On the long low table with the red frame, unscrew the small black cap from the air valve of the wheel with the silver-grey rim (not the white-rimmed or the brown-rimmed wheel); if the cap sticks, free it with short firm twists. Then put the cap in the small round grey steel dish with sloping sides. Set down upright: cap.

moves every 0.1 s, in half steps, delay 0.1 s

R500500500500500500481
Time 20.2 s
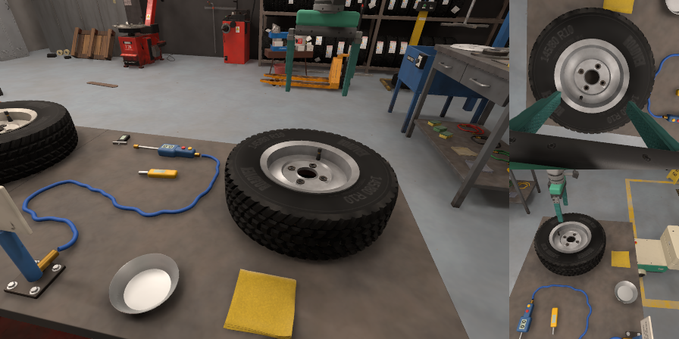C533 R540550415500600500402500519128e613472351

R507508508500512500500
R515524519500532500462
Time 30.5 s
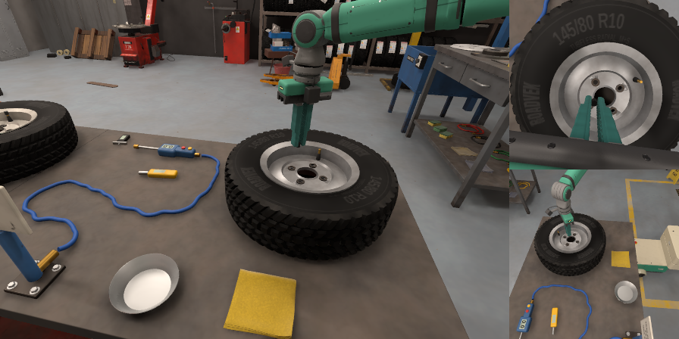C533 R531586411500600501594500534011e605492352

R422500427e467500503
R420500428e462500501
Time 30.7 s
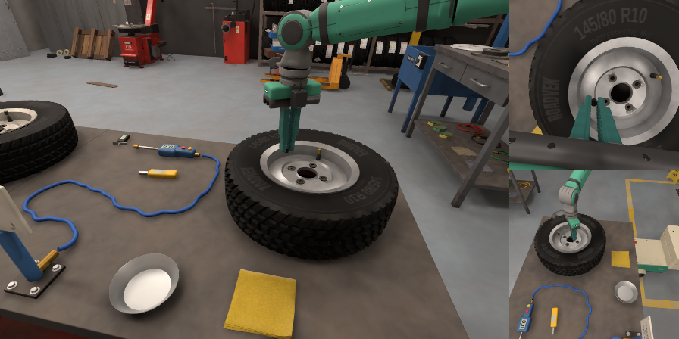C533 R522586403500600501594500534011e601492352

R420500428e457500502
R420504428e452504500
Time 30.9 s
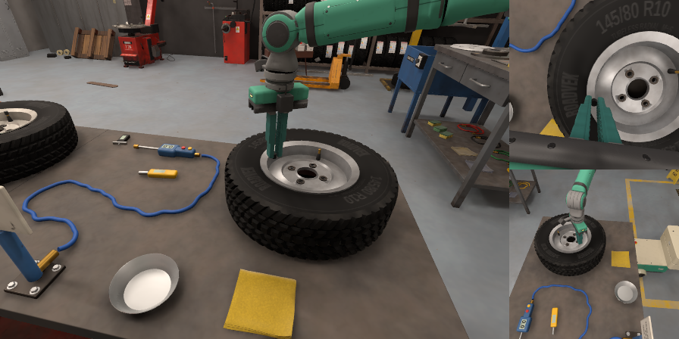C533 R513586395500600501594500534011e597492352

R422506427e448506498
R422508427e445506497
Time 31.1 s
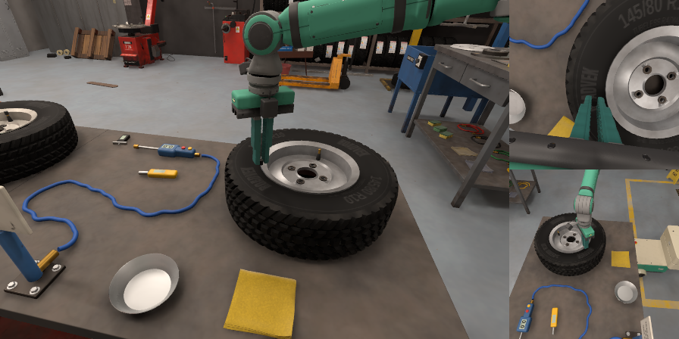C533 R504586387500600501594500534011e592492352

R421510430e441508494
R421516430e437512490
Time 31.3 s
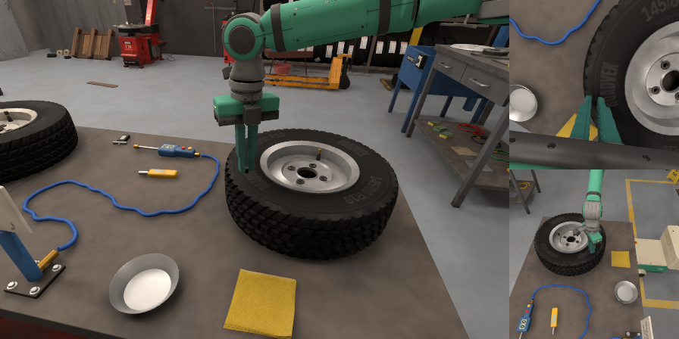C533 R496587379500600501594500534011e586493352

R423518429e434514489
R423522429e432518486
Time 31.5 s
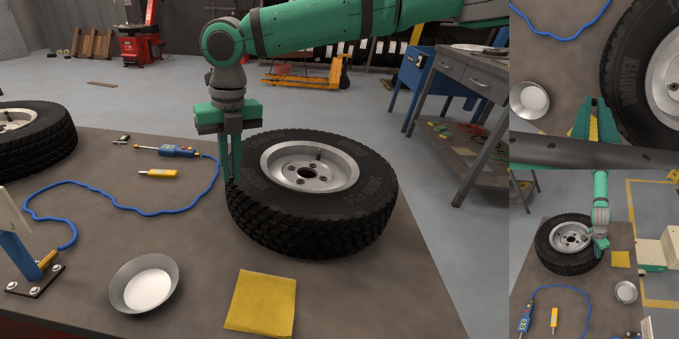C533 R487589371500600500594500534011e578494351

R423526429e429520481
R424534433e429524476
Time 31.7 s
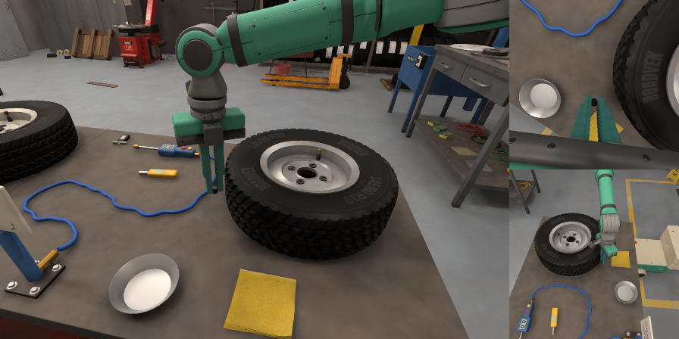C533 R478591363500600500594500534011e571496350

R425538434e429526472
R426544436e428528470
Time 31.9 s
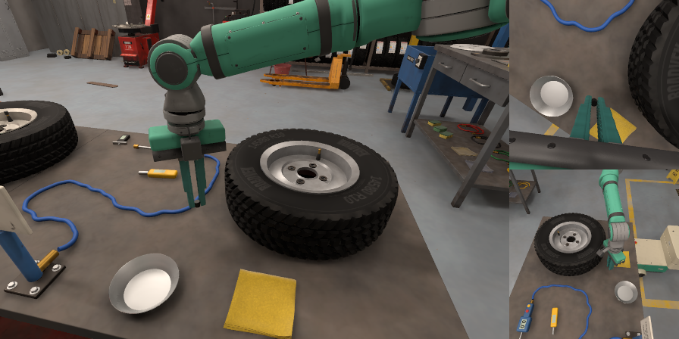C533 R470595356500600500594500534011e563498347

R429548437e429532465
R430552439e430536459
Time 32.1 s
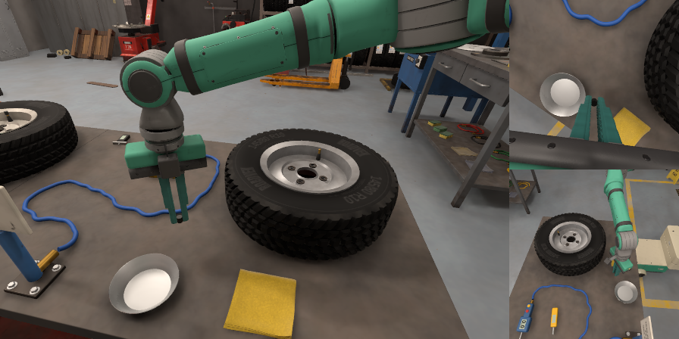C533 R462600349500600500594500534011e554501343

R435558443e433536455
R449556455e445534460
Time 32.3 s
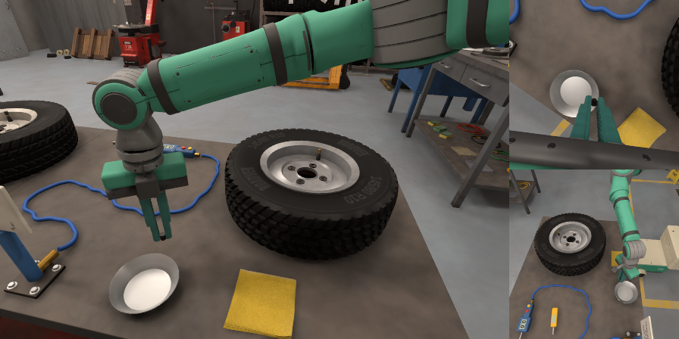C533 R454606342500600500594500534011e546505339

R465550467e461530467
R480538481
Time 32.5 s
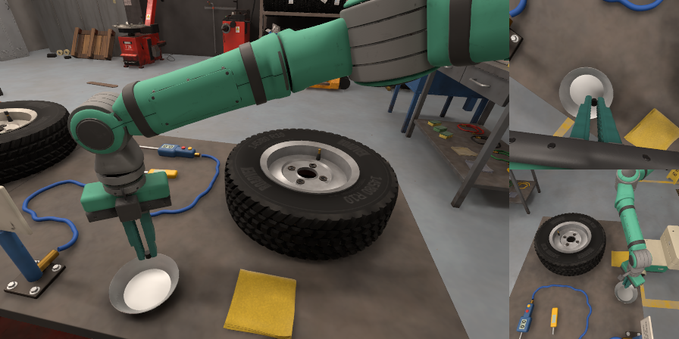C533 R448612336501600500594499534011e539509334

R491526492
R496514498
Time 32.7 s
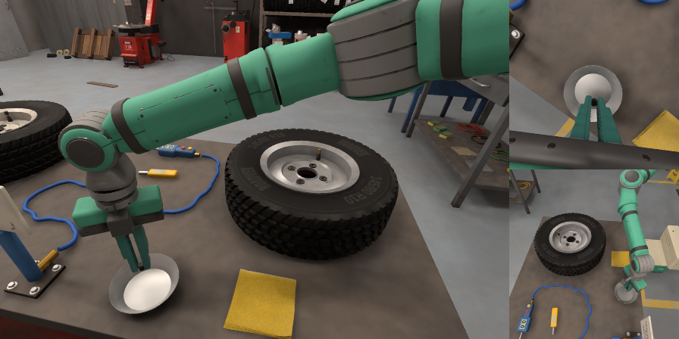C533 R446617334500600500594500534011e537512331

hold
hold
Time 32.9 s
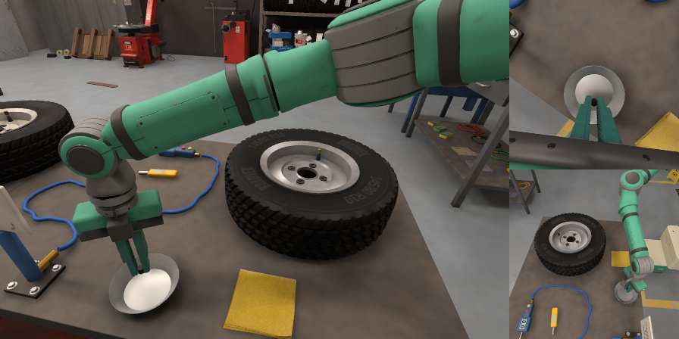C533 R445618334500600500594500534011e536513330

hold
R501516502
R501534502
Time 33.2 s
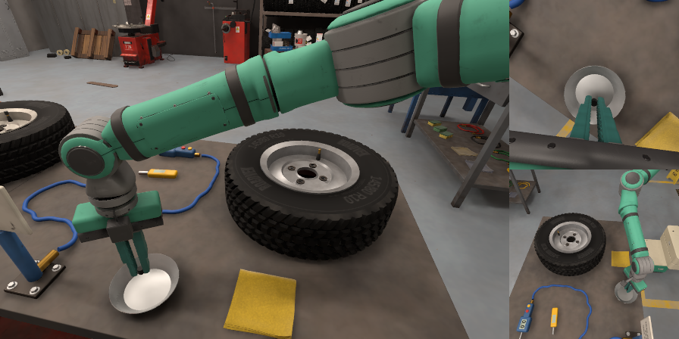C533 R445618334500600500594500534011e536513330

R500544500
R499544503
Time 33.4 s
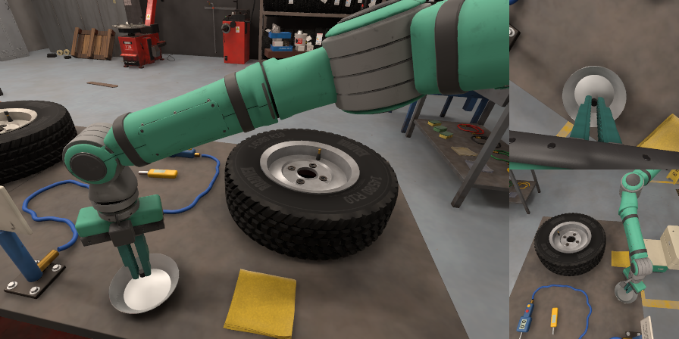C533 R445622334500600500594500534011e535515329

R499538503
R500528500
